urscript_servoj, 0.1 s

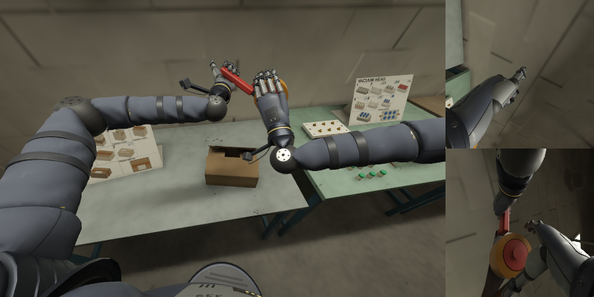R joints 104 31 -121 122 -26 -87 81, 600 -65 1262, 97 -17 -18, 25 56 79, 96, tips 15 -31 112, 21 124 113, 4 125 114, -13 125 110, -29 120 89. L joints 91 31 -96 100 -15 -65 -105, 699 70 1355, 64 -34 68, -76 -28 58, 0, tips 67 -94 80, 22 -53 80, 5 -46 74, -12 -43 72, -29 -50 76. Torso joints 801. Base. Head 9 47. Camera 130 12 1512, 67 11 -73, 16 -99 0
servoj([1.8104, 0.5380, -2.1062, 2.1285, -0.4493, -1.5193, 1.4121]) # right
rq_move(0) # right
set_thumb([0.015, -0.031, 0.112]) # right
set_index([0.021, 0.124, 0.113]) # right
set_middle([0.004, 0.125, 0.114]) # right
set_ring([-0.013, 0.125, 0.110]) # right
set_little([-0.029, 0.120, 0.089]) # right
servoj([1.5910, 0.5349, -1.6699, 1.7447, -0.2619, -1.1295, -1.8401]) # left
rq_move(255) # left
set_thumb([0.067, -0.094, 0.080]) # left
set_index([0.022, -0.053, 0.080]) # left
set_middle([0.005, -0.046, 0.074]) # left
set_ring([-0.012, -0.043, 0.072]) # left
set_little([-0.029, -0.050, 0.076]) # left
set_torso([0.801])
set_base([0.000, 0.000, 0.0000])
set_head([0.1581, 0.8205])

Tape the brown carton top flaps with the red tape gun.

servoj([1.7751, 0.5270, -2.1386, 2.1989, -0.4930, -1.6187, 1.3942]) # right
set_index([0.021, 0.124, 0.112]) # right
set_ring([-0.013, 0.124, 0.110]) # right
servoj([1.5910, 0.5317, -1.6628, 1.7434, -0.2493, -1.1315, -1.8349]) # left
set_thumb([0.064, -0.095, 0.080]) # left
set_index([0.022, -0.053, 0.077]) # left
set_middle([0.005, -0.047, 0.071]) # left
set_ring([-0.012, -0.043, 0.069]) # left
set_little([-0.029, -0.049, 0.075]) # left
set_base([0.000, 0.000, 0.0003])
